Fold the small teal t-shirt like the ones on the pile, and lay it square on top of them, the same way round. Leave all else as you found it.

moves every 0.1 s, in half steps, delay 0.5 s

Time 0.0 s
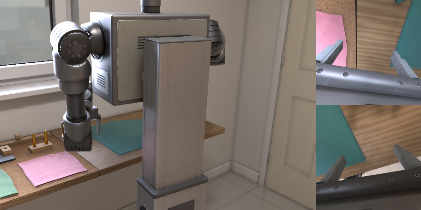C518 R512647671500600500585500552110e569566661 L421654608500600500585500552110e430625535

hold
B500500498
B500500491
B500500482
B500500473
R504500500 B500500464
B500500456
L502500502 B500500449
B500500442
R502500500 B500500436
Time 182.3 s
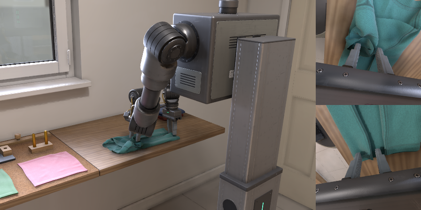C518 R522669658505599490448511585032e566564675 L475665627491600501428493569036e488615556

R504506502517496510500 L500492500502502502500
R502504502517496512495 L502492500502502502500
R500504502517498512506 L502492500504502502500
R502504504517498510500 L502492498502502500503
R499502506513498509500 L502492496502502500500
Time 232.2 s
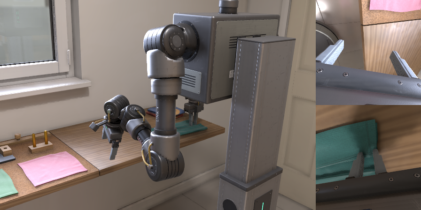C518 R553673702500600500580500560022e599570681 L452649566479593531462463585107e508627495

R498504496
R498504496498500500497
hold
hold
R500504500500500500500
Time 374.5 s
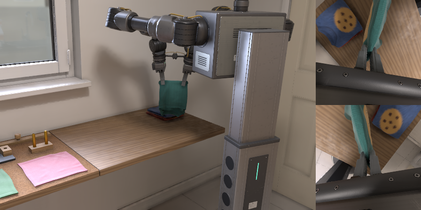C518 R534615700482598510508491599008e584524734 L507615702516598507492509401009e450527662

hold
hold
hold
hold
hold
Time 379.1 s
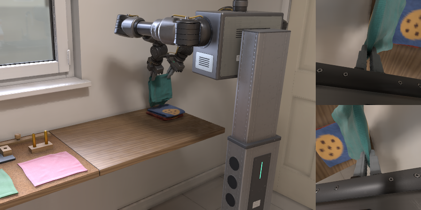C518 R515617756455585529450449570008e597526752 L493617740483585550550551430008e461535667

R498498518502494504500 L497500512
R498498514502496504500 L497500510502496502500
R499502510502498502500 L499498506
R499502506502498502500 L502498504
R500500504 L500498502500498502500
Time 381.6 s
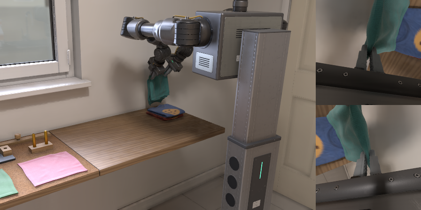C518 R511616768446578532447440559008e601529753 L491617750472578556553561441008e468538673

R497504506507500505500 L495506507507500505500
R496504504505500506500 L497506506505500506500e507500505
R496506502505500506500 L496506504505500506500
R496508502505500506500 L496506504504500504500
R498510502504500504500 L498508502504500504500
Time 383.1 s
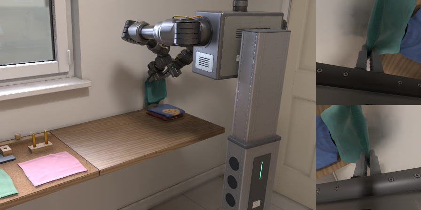C518 R508622771438567541455427551008e602537754 L488622754464567565545573449008e469543674

R500514500502500502500 L500512498502500502500
R500510498 L500512498
R502510498 L500510498
R502510498 L500508498
R502510498 L500508500
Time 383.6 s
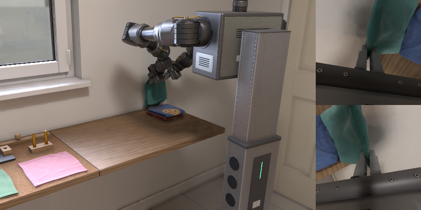C518 R508625771437566542455426550008e603542754 L488626754463566566544575450008e470546674

R500506498 L500506502
R500504498
hold
L502500498
hold
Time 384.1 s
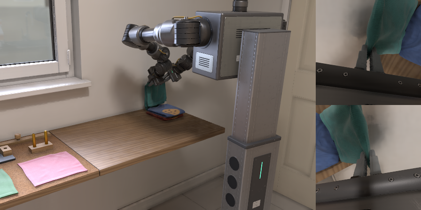C518 R508628771437565542456425549008e603544754 L488629753462565566544575451008e470548674

hold
hold
hold
hold
hold
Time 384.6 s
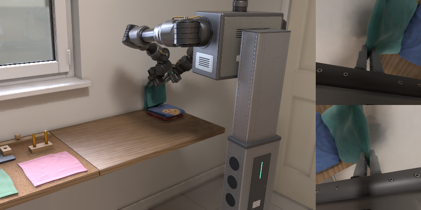C518 R508629771437565542456425549008e603545754 L488629753462565566544575451008e470548674

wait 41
R502500500500500502500 L500502498
R504502502 L499502494
R506506499 L499504492
R506506497 L501504494
R504506496 L504506496
R504504496 L504506496
R506504495 L505506493
R508506495 L507506493
R508506495 L507506491
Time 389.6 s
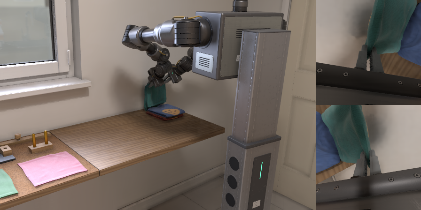C518 R508630771436565542456425549008e603546754 L488630752462565566544575451008e470549674

R507506493 L507506491
R507506491 L505506491e502500502
R509506487 L505504491
R509506487 L507504491
R509508489 L511506489
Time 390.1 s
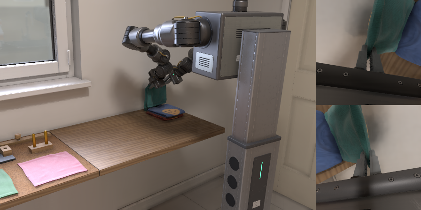C518 R510631769436564542456425549008e604547754 L490632751462565566544575451008e470550674

R509508491 L511508489
R511506491 L511508489
R511506491e519518504 L511508489
R513506491e521522504 L511506489
R513506489 L511506489
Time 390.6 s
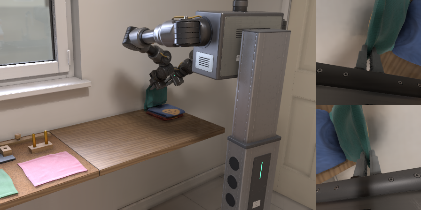C518 R512633767436564542456425549008e605548754 L491633749462565566544575451008e470551674

R511506487 L509506489
R509506489 L507506489
R509508489 L507506487
R509508489 L507508489
R511508489 L509508489
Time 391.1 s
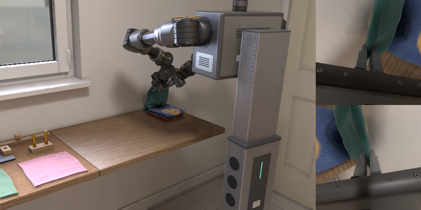C518 R514635765436565542456425549008e608551755 L494635746462565566544575451008e471553674

R511506489 L509506489
R509506491 L507506489
R505506491 L505506491
R503504494 L505504491
R504502496
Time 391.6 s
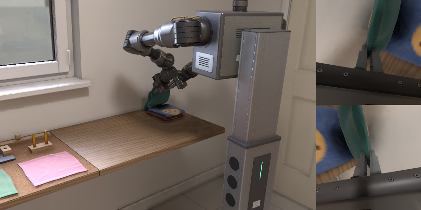C518 R516637762436565542456425549008e610552755 L496637744462565566544575451008e471555673

R502500500
hold
hold
hold
R502500496502502500500 L504502498500500502500
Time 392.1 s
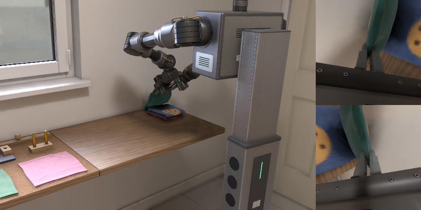C518 R518638760436565542456425549008e610554755 L498638741462565566544575451008e472557673

R503502494 L506504497e509502507
R505504491 L508506495
R505506491500500502500 L507504493
R507508491 L509506491
R509510489 L509508489
R509510487 L509508489
R509510487502500500500 L509510489502500502500
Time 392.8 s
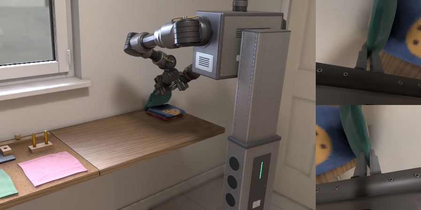C518 R518638759437564543457424549008e610554755 L498639741462565566543576451008e472558673

R509510487e512520499 L511510489
R509510487e516524498 L511512487
R511512489 L511512487
R513512489502500502500 L511512487
R513514489 L511512487
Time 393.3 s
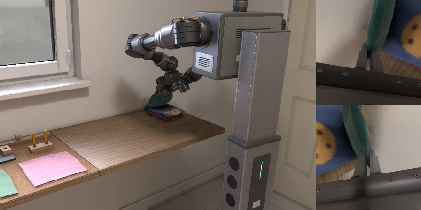C518 R520640757436564543457424549008e611556755 L500640739462565566543576451008e473560673

R511514487 L511512489
R513514487 L513512489
R513514487e512520497 L513512487502500502500
R513514489e520524498 L512512485
R513512489500500502500e518524496 L510514485
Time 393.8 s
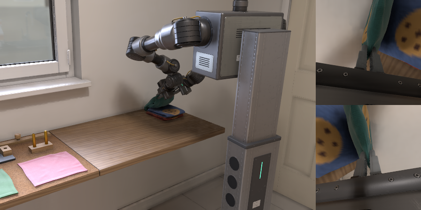C518 R523643754436563544457423548008e614561755 L503643736461564567543576452008e475563673

R513514487e512518497 L511514487
R511514487502500502500 L511514489
R511514489 L511512489
R509510489e512516497 L511512489
R509510489e515522494 L511514489502500502500
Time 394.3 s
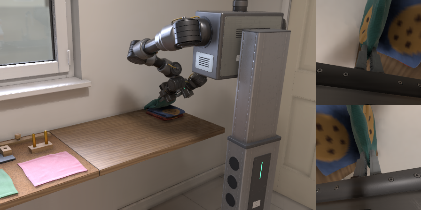C518 R526647751436563544458423548008e616565754 L506647733461563567542577452008e476568672

R509510487e515524494 L509514491
R509508489 L507512491
R507508493 L507510493e508506503
R505508493e506510495 L505510493
R503508494e508514495 L506508495
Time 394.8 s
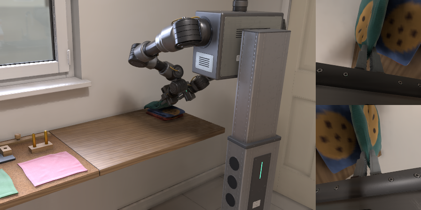C518 R528650748435562545458422547008e618569753 L508650730461563567542577452008e478571672

R504504498502500502500e508512497
L504502498
hold
hold
R500500498
